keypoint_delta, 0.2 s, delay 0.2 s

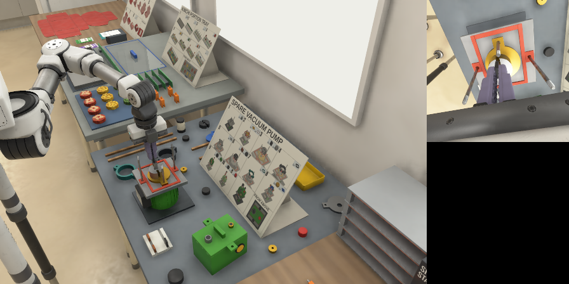R -224 754 946, 0 100 0, 88 -1 48, 5. Base. Camera 953, -2 60 80, 100 3 0

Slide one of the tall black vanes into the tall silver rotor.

R500506501505500502496500497 B500500500
